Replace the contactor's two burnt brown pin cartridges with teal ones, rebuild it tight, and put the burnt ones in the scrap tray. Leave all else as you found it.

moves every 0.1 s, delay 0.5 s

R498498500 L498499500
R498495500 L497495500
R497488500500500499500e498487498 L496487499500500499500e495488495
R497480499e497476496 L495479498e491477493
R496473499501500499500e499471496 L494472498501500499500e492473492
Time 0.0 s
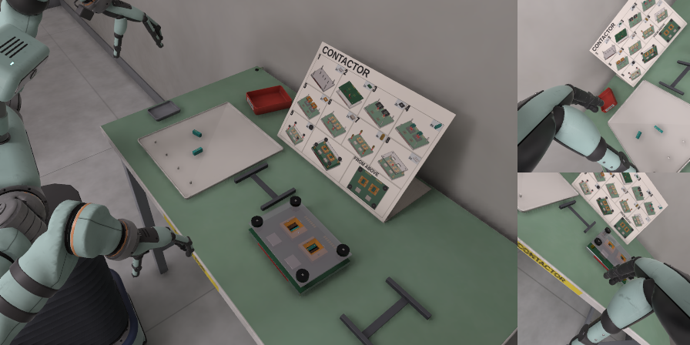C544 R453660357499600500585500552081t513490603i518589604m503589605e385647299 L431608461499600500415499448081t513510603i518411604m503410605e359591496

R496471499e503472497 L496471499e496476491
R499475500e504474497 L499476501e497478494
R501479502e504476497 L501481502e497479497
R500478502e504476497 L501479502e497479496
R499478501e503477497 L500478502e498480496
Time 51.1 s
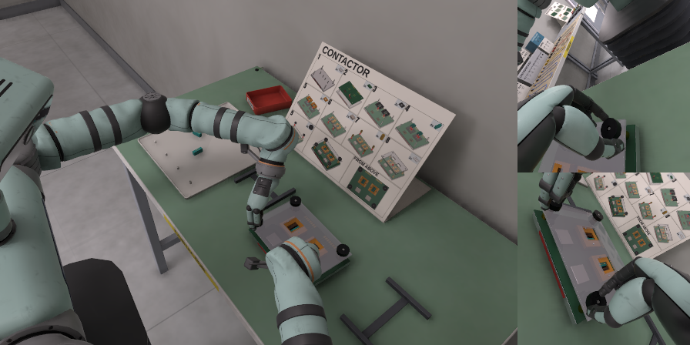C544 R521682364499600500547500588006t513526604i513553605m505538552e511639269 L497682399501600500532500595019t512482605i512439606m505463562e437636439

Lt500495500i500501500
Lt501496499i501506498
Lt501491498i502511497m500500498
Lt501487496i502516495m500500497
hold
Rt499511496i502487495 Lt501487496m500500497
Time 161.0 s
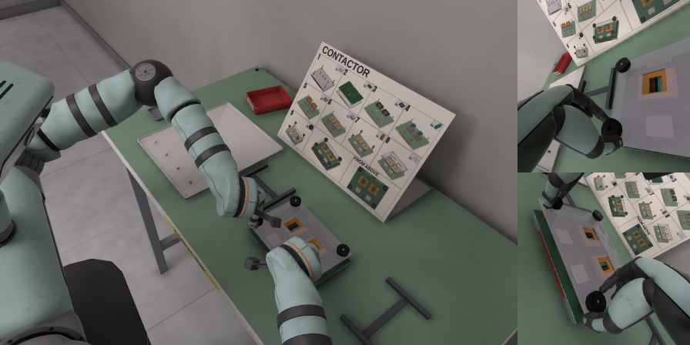C544 R521682363499600500547500588021t513516604i513563605m505536562e511639269 L497681400500600499476499403012t513478604i513444605m506463553e443608426

hold
Lt500487497
L498498501
L498497501
hold
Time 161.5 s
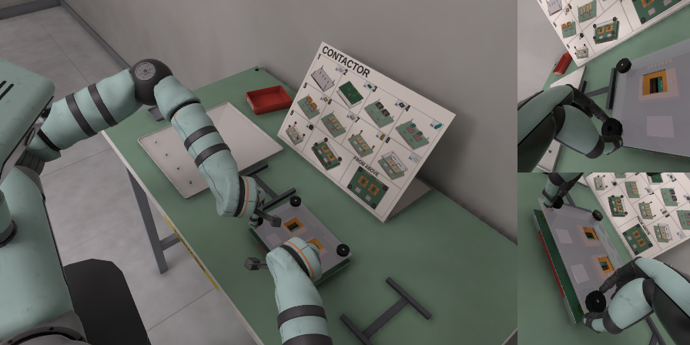C544 R521682363499600500547500588021t513516604i513563605m505536562e511639269 L497681399500600499476499403012t514478604i513444605m506463553e443607426

hold
hold
hold
hold
Lt501485496i502513497
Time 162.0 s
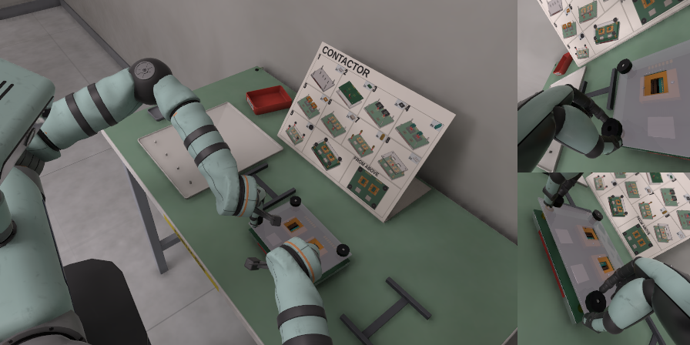C544 R521682363499600500547500588021t513516604i513563605m505536562e511639269 L497680400500600499476499403012t513478604i513444605m506463553e443607426

L499497500t503472488i504526489m500500501
L499495500t506459476i508539476
L498494500t507455471i508543470
L498493501i509544469
L499493501m500500499
L499494500t507459473i510546468
Li510547467
hold
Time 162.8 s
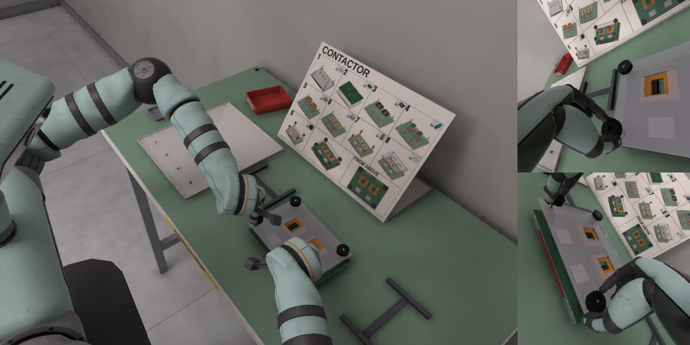C544 R521682363499600500547500588021t513516604i513563605m505536562e511639269 L497679400500600499476499403010t513476604i513444605m506463554e443606426

hold
L498495501500503500500
L498491501500507500500
L498489501501512500500
L496489502501515500500
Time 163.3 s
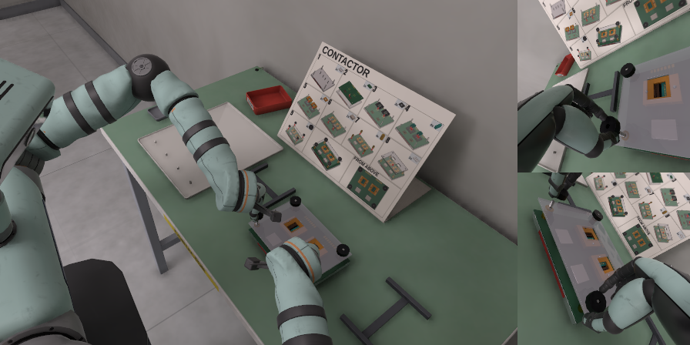C544 R521682363499600500547500588021t513516604i513563605m505536562e511639269 L497677399500600499476499403008t512473603i513441605m506463553e442605426

L493494505500516500500
L490500507500517500500
L488502509500518500500t506461475
L488502510500518500500
L487502510500518500500
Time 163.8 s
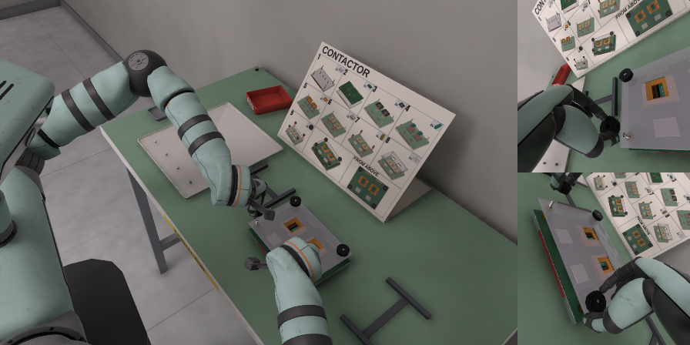C544 R521682363499600500547500588021t513516604i513563605m505536562e511639269 L497674400500600500463500407008t512472603i513441605m506463553e441604428

L487502510500518500500
L487503510500517500500
L488503509500517500500
L488503509499518500500
L487503510499518500500
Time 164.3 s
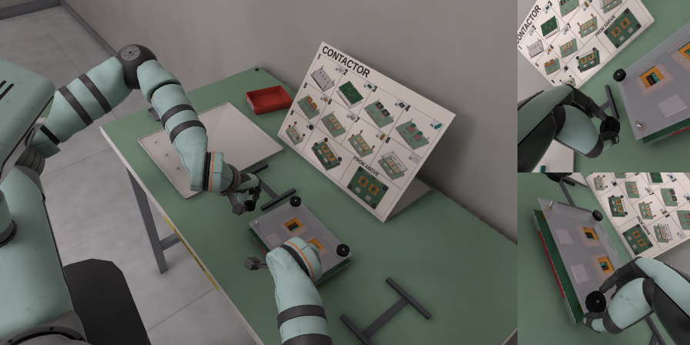C544 R521682364499600500547500588021t513516604i513563605m505536562e511639269 L491674404500600501434500425008t512472603i513441605m506463553e432607441

L487503510500518500500
L487504509500518500500
L488506509500517500500
L490510508500517500500
L494518504500516501500
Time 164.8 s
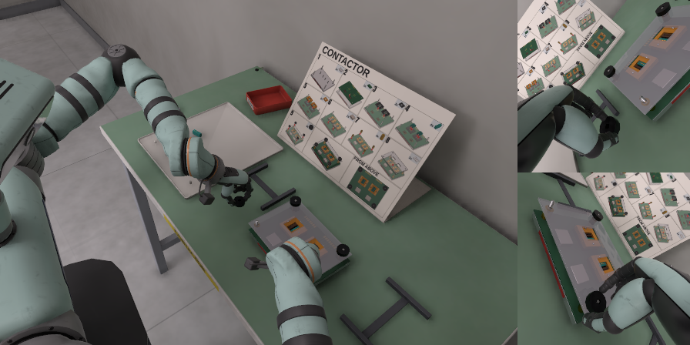C544 R521682364499600500547500588021t513516604i513563605m505536562e511639269 L485676409500600501413500452008t511472603i513441605m506463553e420614454

L497524500500514501500
L499520499500510500500
L499513500500506499500
hold
L498500500
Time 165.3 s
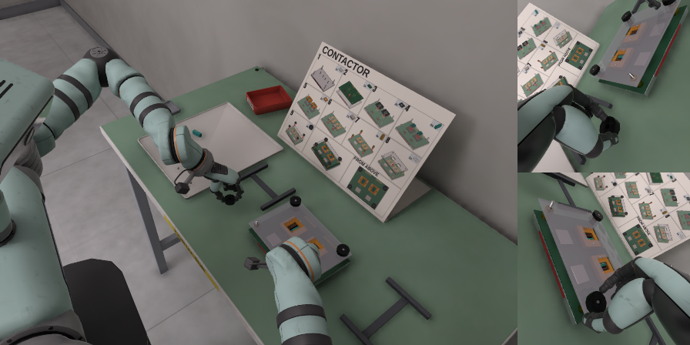C544 R521682364499600500547500588021t513516604i513563605m505536562e511639269 L479681414500600501401500483008t511472603i513441605m506463553e405620462

hold
L499499499
Lt509463478i510545471
Lt508469484i508541478
L500500500t506475489i506535484m500499499
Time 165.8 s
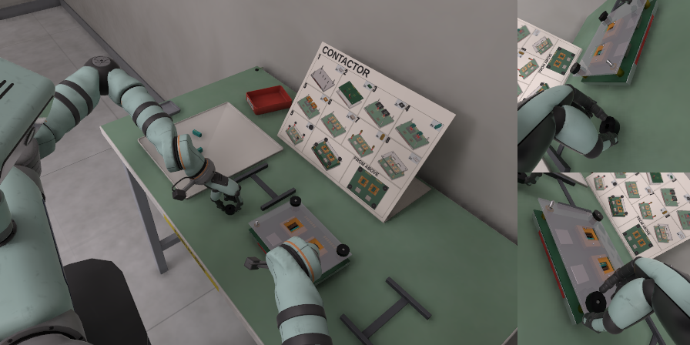C544 R521682364499600500547500588021t513516604i513563605m505536562e511639269 L479690414500600501400500497008t511472603i513441605m506463553e403626463

L500501500500501500500t503480492i505530488
L499501500t501480493i505526490
L499501499t500480493i504523491
L499502499t500481494i504521493
L499502499t500481494i503519493m500500501
L499501499t502482495
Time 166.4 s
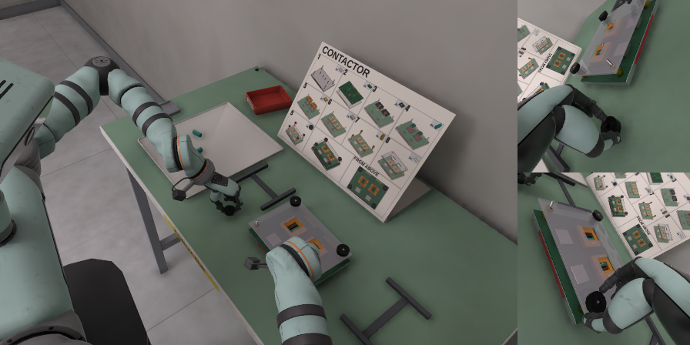C544 R521682364499600500547500588021t513516604i513563605m505536562e511639269 L479690414500600501400500497009t515474604i512443605m506462553e403627463

L499501499t503483495i499518494
L499501500t504483495i500517494
L499502500i501516494
L499502500
L499501500t501483495i502516495
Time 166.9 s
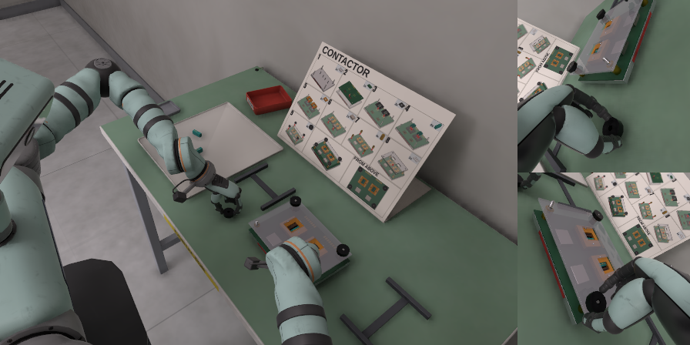C544 R521682364499600500547500588021t513516604i513563605m505536562e511639269 L479692414500600501400500497012t512477604i516445605m506462552e403628463

L499498499
hold
hold
L499499500
hold
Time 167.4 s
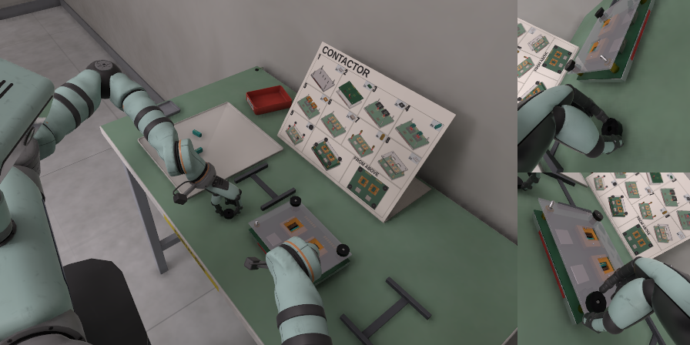C544 R521682364499600500547500588021t513516604i513563605m505536562e511639269 L479693414500600501400500498012t514478604i513445605m506462553e403629463

hold
Lt500491498i501509498
Lt500499500i500501500
Lt500501500i500499500
Lt500501500i500499500
Lt500502500i500498500
Lt500502500i500498500
Lt499508500i500492500m500501503
Lt499508500i500492500m500500505
Lm500500505
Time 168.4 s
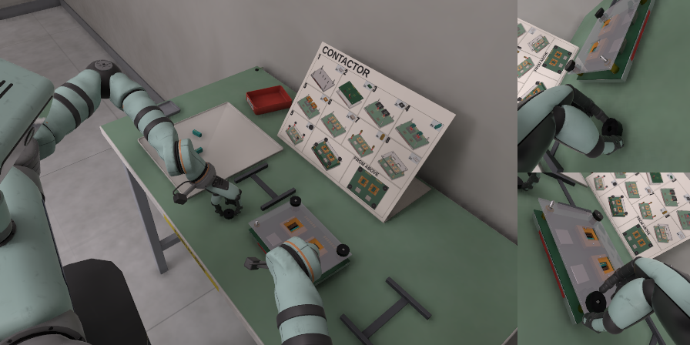C544 R521682364499600500547500588021t513516604i513563605m505536562e511639269 L479693414500600501400500497015t514479605i512443606m506462553e403629463

Lm500500505
Lt500501500m500501504
Lm500501503
Lm500501502
hold
hold
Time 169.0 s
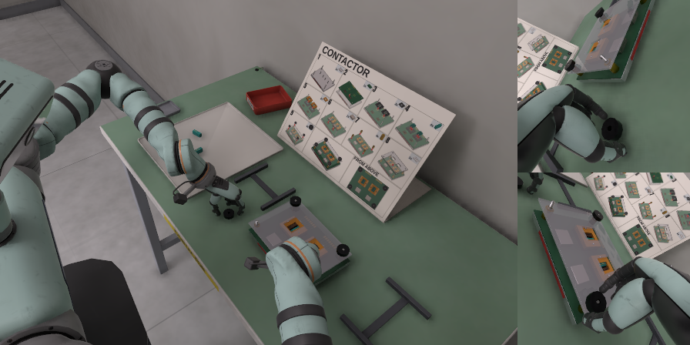C544 R521682364499600500547500588021t513516604i513563605m505536562e511639269 L479693414500600501400500497027t513488605i512434606m506462558e403629463

hold
hold
L499499499
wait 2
L499492499
L499484500
L499477500
L500471501
L505471501500501500500
L512476500500503500500
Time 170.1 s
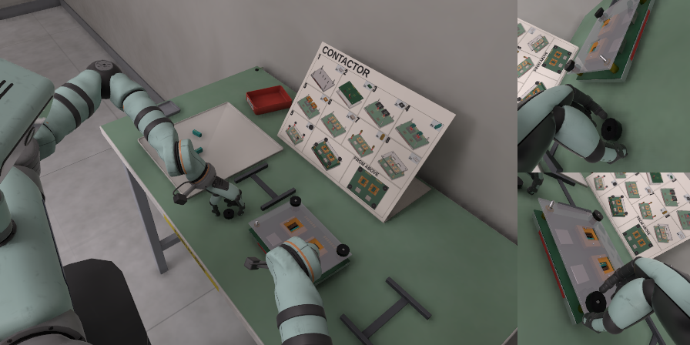C544 R521682364499600500547500588021t513516604i513563605m505536562e511639269 L479693414500600501400500498027t513488605i512434606m506464562e404629463

L521482501500505500500
L529487501500506500500
L531489502500506500500
L531490502500507500500
L531493501500507499500
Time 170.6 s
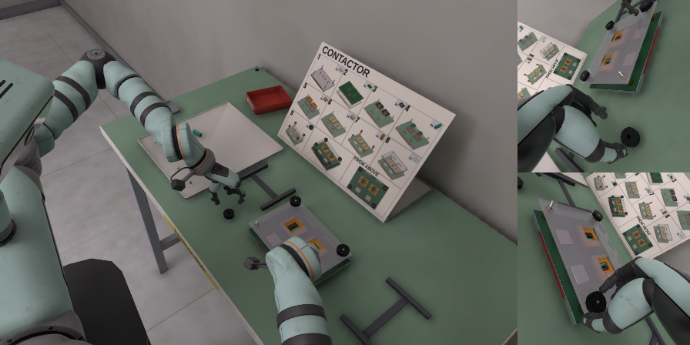C544 R521682364499600500547500588021t513516604i513563605m505536562e511639269 L481680414500600501400500499027t513488605i512434606m506464562e403620463

L532497500500506499500
L533500499500505499500
L533501499500505499500
L531502499500505499500
L527504499500504499500
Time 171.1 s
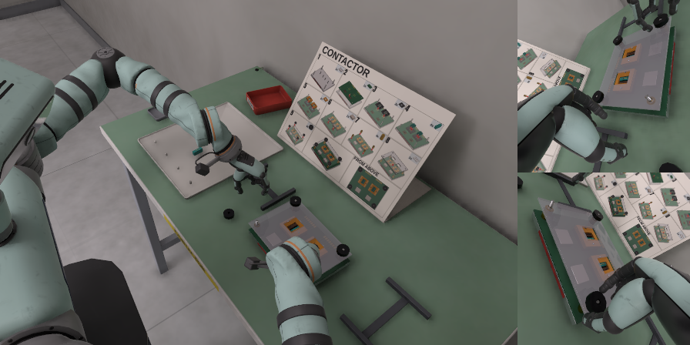C544 R521682364499600500547501588021t513516604i513563605m505536562e511639269 L498674415499600501401499511027t513488605i512434606m506464562e414620458

L517510499
L507516499501501499500
L501515499
L499510501
L499505500
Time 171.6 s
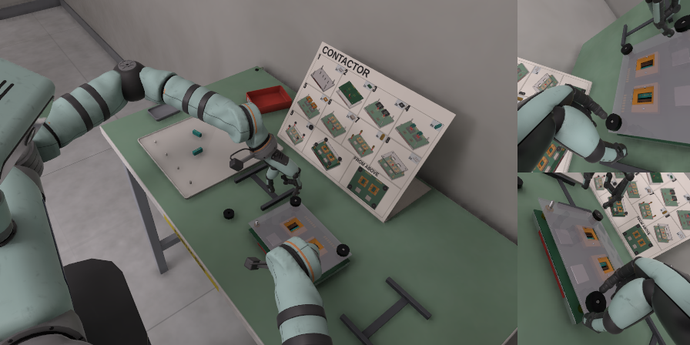C544 R521682364499600500547500588021t513516604i513563605m505536562e511639269 L515675415499600500402499521027t513488605i512434606m506464562e425624451

hold
hold
L498498500
Rt500503500i500498500
Rt500505500i500496500
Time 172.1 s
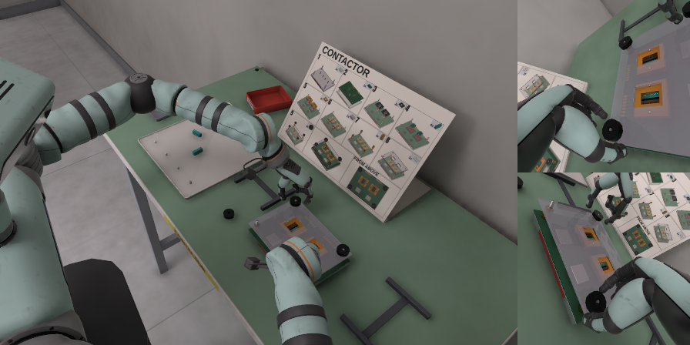C544 R521682364499600500547500588021t513516604i513563605m505536562e511639269 L520682415500600501403500523027t513488605i512434606m506464562e429629448

hold
Rt500504500i500496500
Rt500504500i500496500
Rt500504500i500496500
Rt499500500i500501500
Rt500505499i501495499
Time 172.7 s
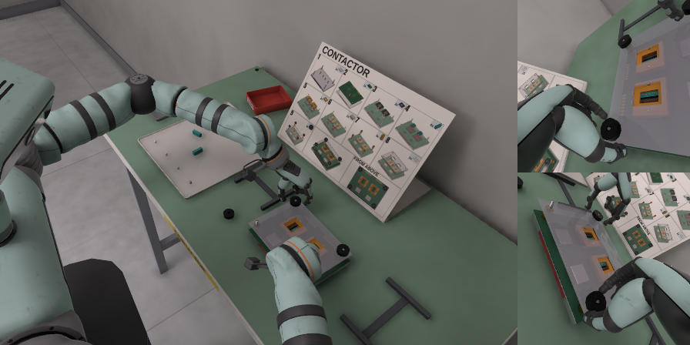C544 R521682364499600500547500588016t513520604i513560605m505536562e511639269 L520682415500600501403500523027t513488605i512434606m506464562e429629448

Rt501510497i502490497m500500497
Rt501513496i501487496
Ri501488497
Rt501513497i501488497m500500497
hold
Rm500500497
Rm500500497
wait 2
Rm500501498
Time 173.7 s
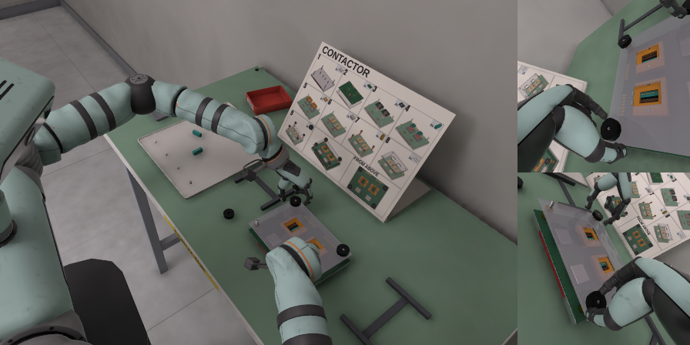C544 R521682364499600500547500588011t513523604i513556605m505537558e511639269 L520682415500600501403500523027t513488605i512434606m506464562e429629448

hold
hold
hold
hold
hold
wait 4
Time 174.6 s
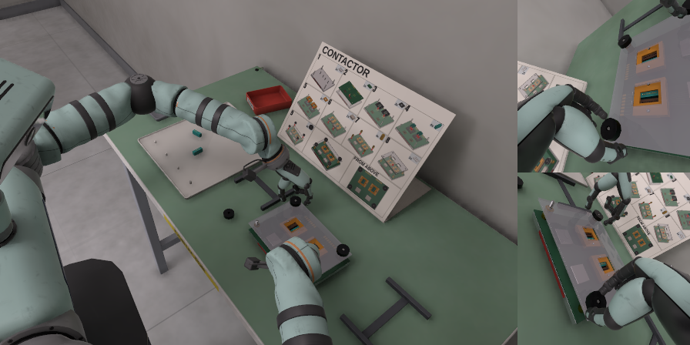C544 R521682364499600500547500588011t513523604i513556605m505538553e511639269 L520682415500600501403500523027t513488605i512434606m506464562e429629448

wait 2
R499498500500497500500
R499498500500490500500
R499498500500486500500
R499499500500485500500
R499499500500485500500
R498498500500485500500
R498498500500485500500
R499498500500485500500
R499498500500485500500
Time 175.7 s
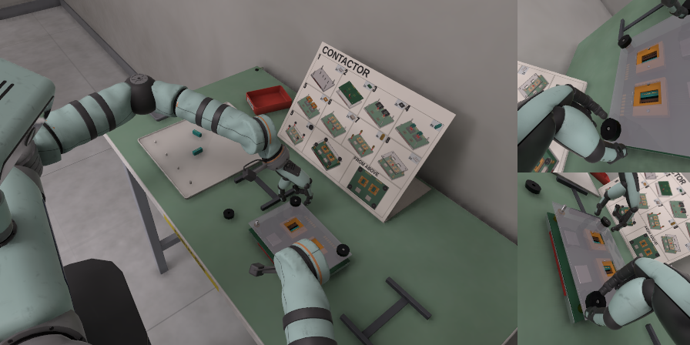C544 R521682364499600500530501595011t514523604i512556605m505538553e511639268 L520682415500600501403500523027t513488605i512434606m506464562e429629448

R498498500500485500500
R498498500500485500500t498512496
R499498500500485500500
R499499500500485499500
R498498501500485499500
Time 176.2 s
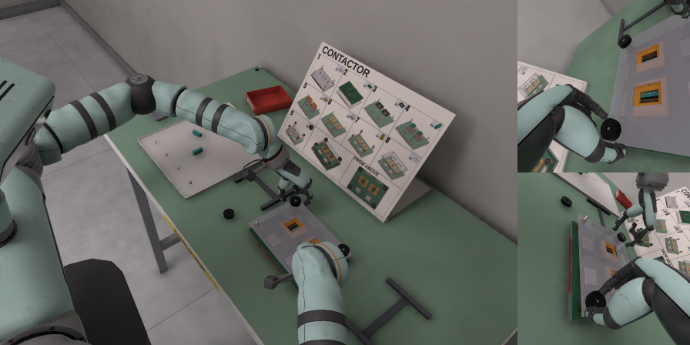C544 R521682364499600499502501600011t514523604i512557605m505538553e511640268 L520682415500600501403500523027t513488605i512434606m506464562e429629448

R499498500500485500500
R499498500500485500500
R499498500500486500500
R499498500500486500500
R499498500500488500500
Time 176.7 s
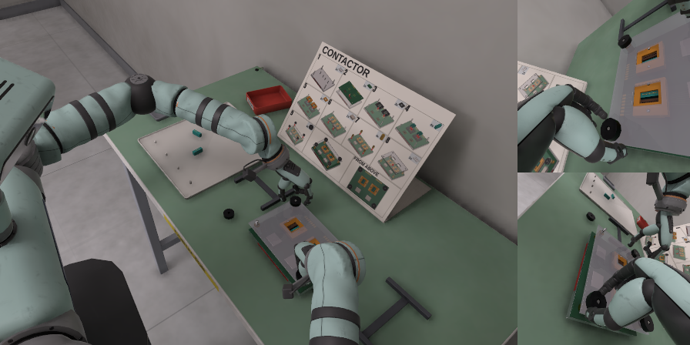C544 R521682364500600499473501596011t513523604i512556605m505538553e511642272 L520682415500600501403500523027t513488605i512434606m506464562e429629448

hold
hold
R499498500500498500500
R499498500500487500500
R499499500500476499500
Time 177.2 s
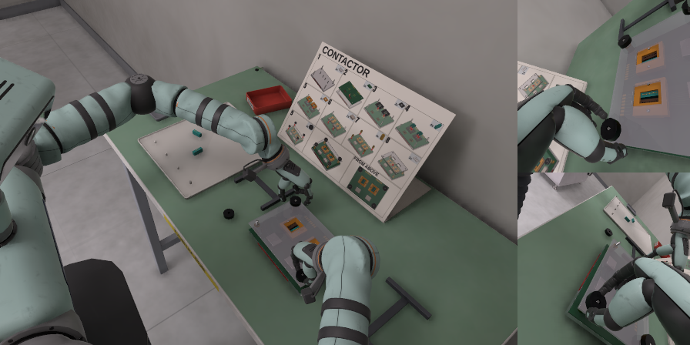C544 R521682364499600500450500586011t513523604i512556605m505538553e512644276 L520682415500600501403500523027t513488605i512434606m506464562e429629448

R499499501500471500500
R498498500500470500500
R498498500500470499500
R499498500499472499500
R499498500499482500500
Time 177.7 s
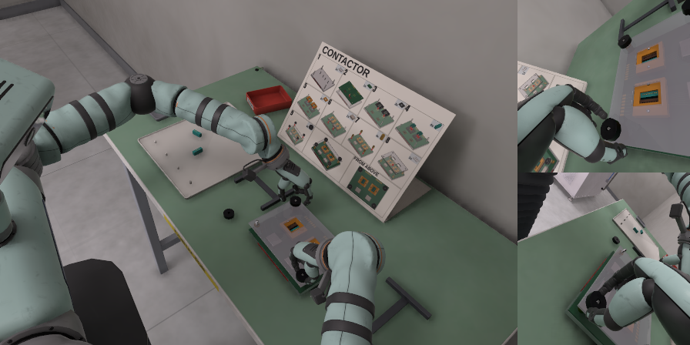C544 R521682364499600500436500577011t512523604i512557605m505538553e512644279 L520682415500600501403500523027t513488605i512434606m506464562e429629448

hold
hold
R499498499500500500500t501509498i502490498
Rt500503499i500497499
Rt500499500i500501500
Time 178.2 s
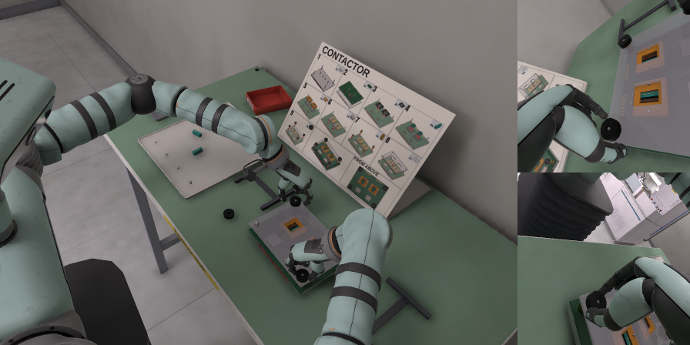C544 R521682364499600500405500532011t512523604i512556605m505538553e514643293 L520682415500600501403500523027t513488605i512434606m506464562e429629448

Rt500499500i500501500
Rt500498500i500501500
Rt500498500i500502500
Rt500497500i500502500
hold
Rt500498500m500499504
Rt500498500m500499506
Ri500501500m500499506
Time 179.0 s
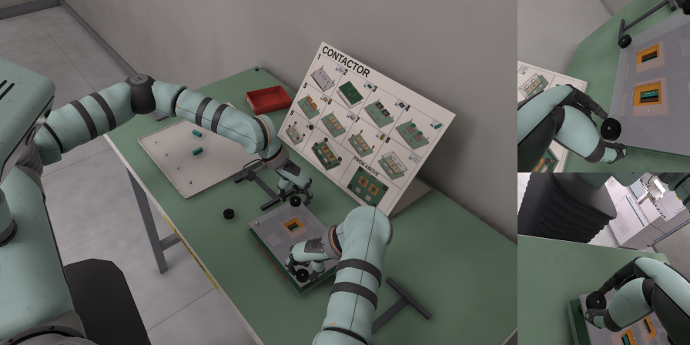C544 R521682364499600500405499531015t512521604i512559605m505538553e514643294 L520682415500600501403500523027t513488605i512434606m506464562e429629448

Rm500500505
Rm500500502
Rm500500502
Rm500500502
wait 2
R498499500500507500500
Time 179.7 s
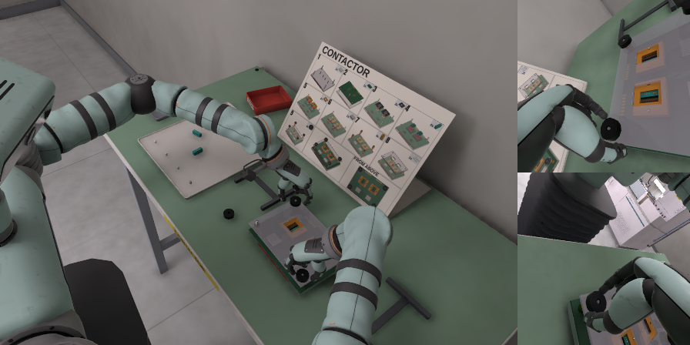C544 R521682364499600500405499531019t512517604i512562605m506536560e514643294 L520682415500600501403500523027t513488605i512434606m506464562e429629448

R498499500500519500500
R499498500500528500500
R499498499500530500500
R499498499500530500500
R499499499500530500500
R499499500501530500500
R498498500501530500500
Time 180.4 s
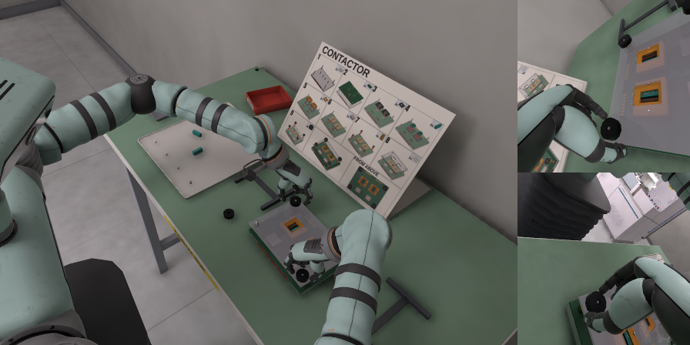C544 R521682364499600499410500544019t512517604i512562605m506536562e514643290 L520682415500600501403500523027t513488605i512434606m506464562e429629448

R498498500500530500500
R499499500500530500500
R499498500500530500500
R499498500500529500500
R499498500500529499500
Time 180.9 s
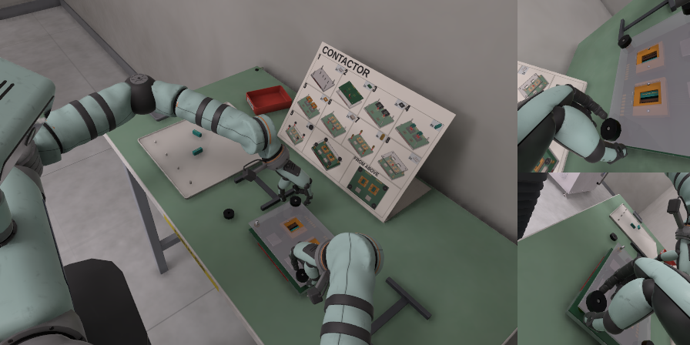C544 R521682364499600500449500586019t512517604i512562605m506536562e512644276 L520682415500600501403500523027t513488605i512434606m506464562e429629448

R498498500500530500500
R498498500500530500500
R499499500500530500500
R499499501500531500500
R499498501500531500500
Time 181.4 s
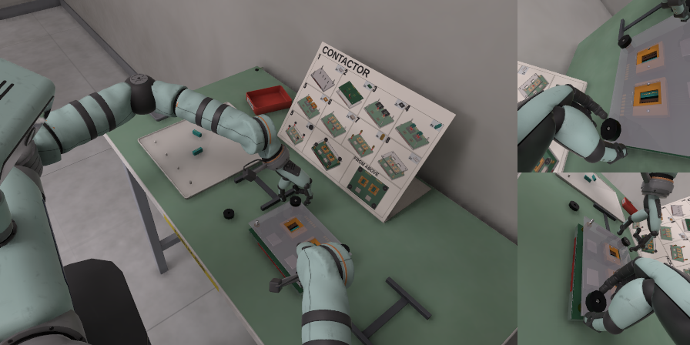C544 R521682364499600500505500600019t512517604i512562605m506536562e511640268 L520682415500600501403500523027t513488605i512434606m506464562e429629448

R498498501500523499500
R498498500500511499500
hold
hold
hold
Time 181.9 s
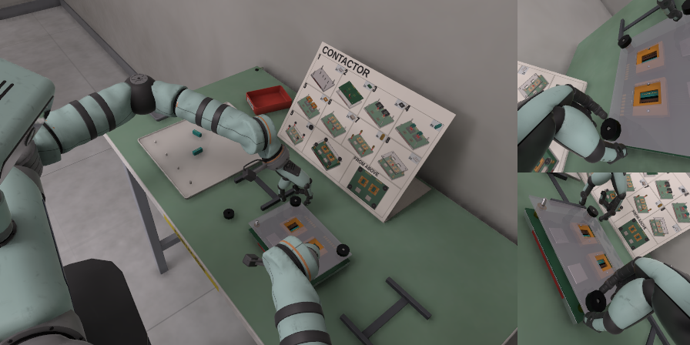C544 R521682363499600500559501581019t512517604i512562605m506536562e511638270 L520682415500600501403500523027t513488605i512434606m506464562e429629448

hold
hold
hold
Rt500504500i500495500
hold
Rt500504500i500495500
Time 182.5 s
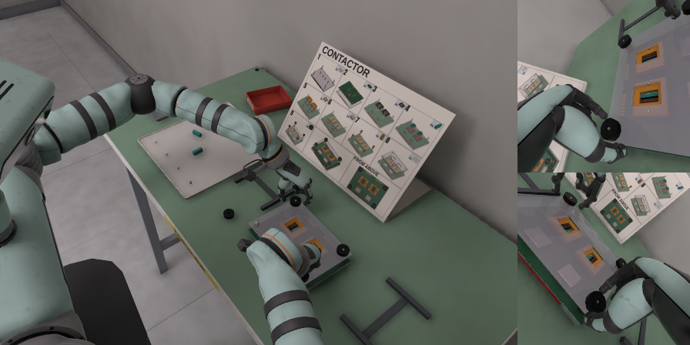C544 R521682364500600501574500567019t512517604i512562605m506536562e512637273 L520682415500600501403500523027t513488605i512434606m506464562e429629448

Rt500501500i500499500
Rt501503500i501495499
Rt501509498i502490497m500500498
Rt501513497i502486496m500500497
hold
Rt501512497i502487497m500500497
Rm500500497
hold
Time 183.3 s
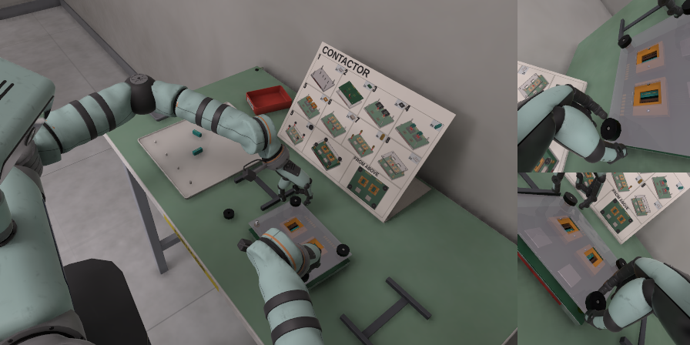C544 R521682364500600501574500567013t513521604i513557605m506536562e512637273 L520682415500600501403500523027t513488605i512434606m506464562e429629448

Rm500500497
hold
hold
Rm500500498
hold
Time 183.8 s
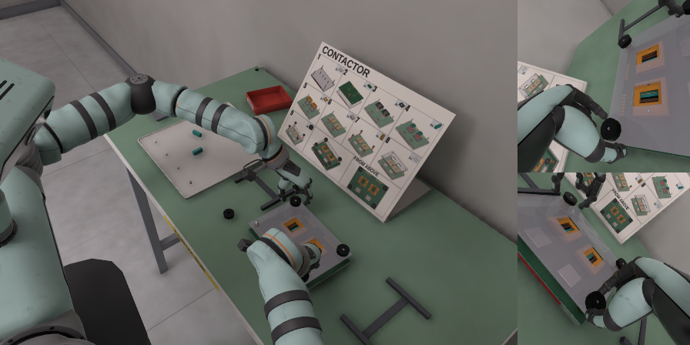C544 R521682364500600501575500567012t513522604i513556605m506536557e512637273 L520682415500600501403500523027t513488605i512434606m506464562e429629448

hold
Rm500501499
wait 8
R499498500500493500500
R498499500500481500500
R498499500500472500500
R499498499500477500500
R499498500500489500500
R499498500
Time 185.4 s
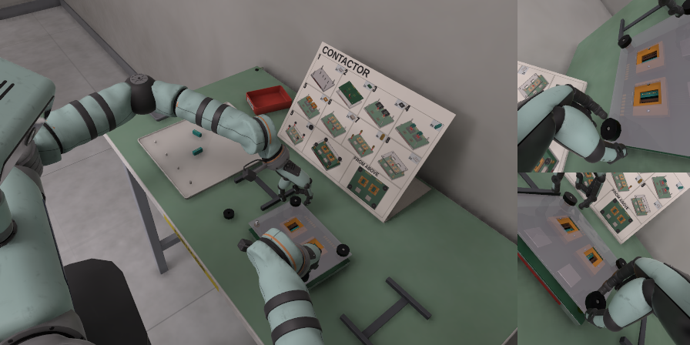C544 R521682364500600500573500568013t513522604i513556605m506537553e512637273 L520682415500600501403500523027t513488605i512434606m506464562e429629448

hold
hold
hold
hold
R498497500
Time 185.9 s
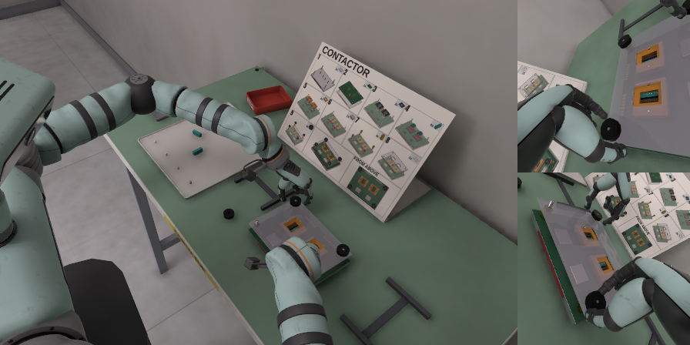C544 R521682364499600500547500588013t513522604i513556605m506537553e511637269 L520682415500600501403500523027t513488605i512434606m506464562e429629448

hold
R498497500
R498498500
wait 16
Rt501506499i501493499
Rt500499500i500499500
Ri500501500
Rt500498500i500501500
R499499500t500498500i500502500
Rt500497500i500502500
Rt500498500
R499498500i500502500m500499503
Rm500500505
Rm500500505
Rm500500505
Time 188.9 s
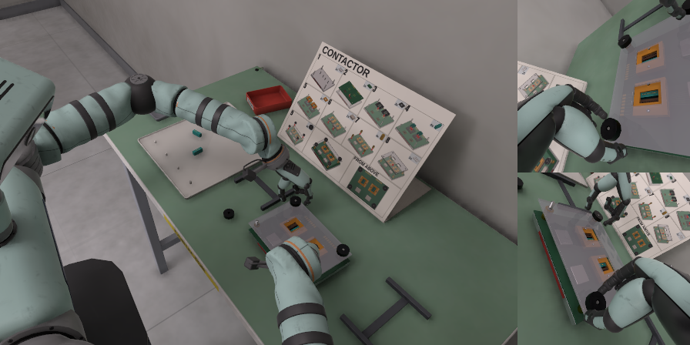C544 R521682364499600500547500588017t513519604i513559606m506537553e511637269 L520682415500600501403500523027t513488605i512434606m506464562e429629448

Rm500500504
Rm500500503
hold
Rm500500501
hold
hold
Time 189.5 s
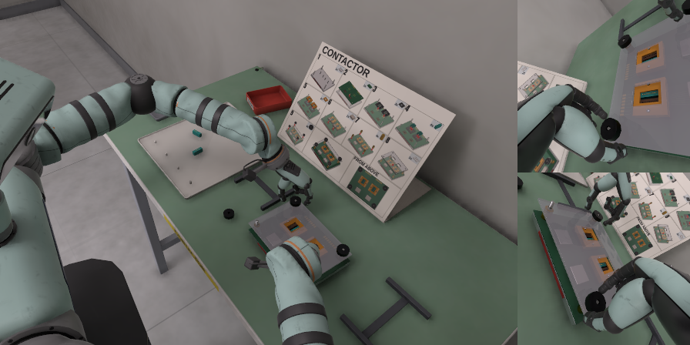C544 R521682364499600500547500588019t513518604i513562606m506537559e511637269 L520682415500600501403500523027t513488605i512434606m506464562e429629448

Rt500504500i500493499
hold
Rt500504500
Rt500499500i500499500
Rt501505499i501494499
Rt501510498i502489497m500500497
Rt501513497i502486496
hold
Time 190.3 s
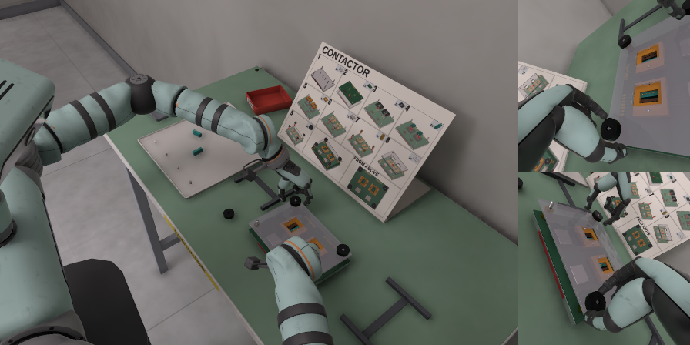C544 R521682364499600500547500588015t513520604i513558605m506537562e511637269 L520682415500600501403500523027t513488605i512434606m506464562e429629448

Rt500513497m500500497
Rt501512497
Rm500500497
Rm500500497
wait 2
Rm500501498
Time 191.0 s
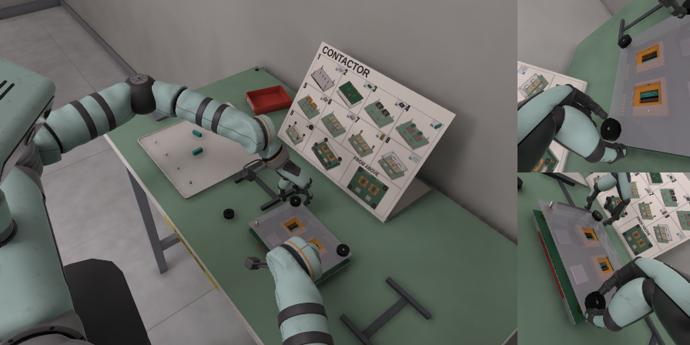C544 R521682364499600500547500588012t513522604i513556605m506537559e511637269 L520682415500600501403500523027t513488605i512434606m506464562e429629448

hold
hold
hold
hold
hold
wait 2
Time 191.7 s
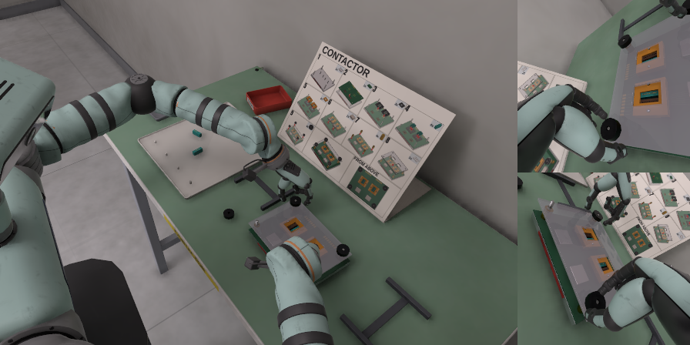C544 R521682364499600500547500588013t513522604i513556605m506538553e511637269 L520682415500600501403500523027t513488605i512434606m506464562e429629448

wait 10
R498498500500496500500
R498498500500490500500
R499498500500486500500
R499498500500485500500
R499498500500485500500
R498499500500485500500
R498498500500485500500
R499498500500485500500
R499498500500485500500
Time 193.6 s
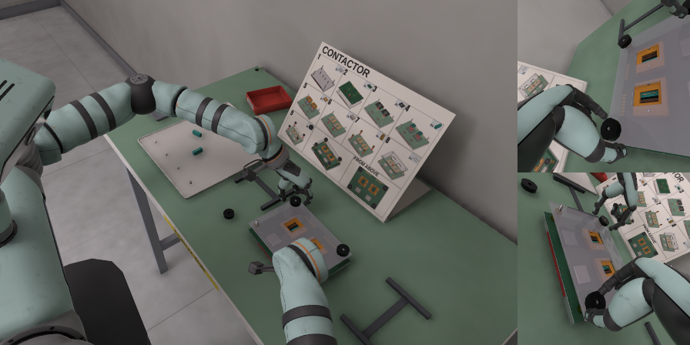C544 R521682364499600500535500594013t513522604i513556605m506538553e511637268 L520682415500600501403500523027t513488605i512434606m506464562e429629448

R498498500500485500500
R499499500500485499500
R499498500500485500500
R498498500500485500500
R499499500500485500500
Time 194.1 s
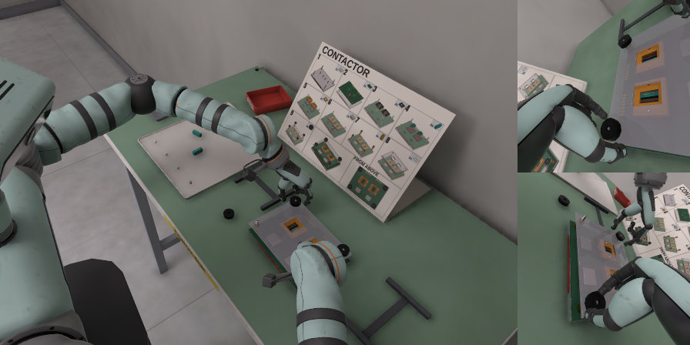C544 R521682364499600500507500600013t513522604i513556605m506538553e511638268 L520682415500600501403500523027t513488605i512434606m506464562e429629448

R499498500500485500500
R499498500500485500500
R499498500500485500500
R498498500500486499500
R498499500500489499500t499512497
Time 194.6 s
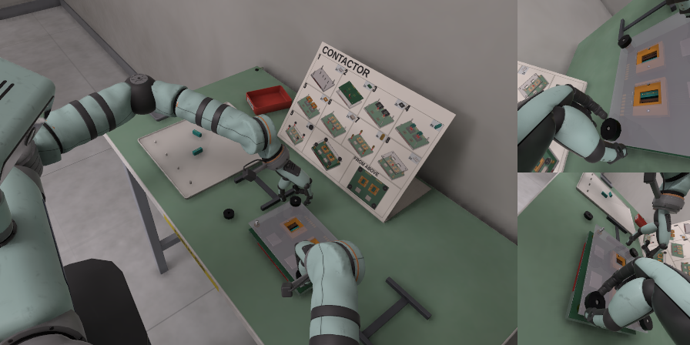C544 R521682364499600500478500597013t514522604i513556605m506538553e511641271 L520682415500600501403500523027t513488605i512434606m506464562e429629448

hold
R499498500500499500500
hold
hold
R499499500500493500500
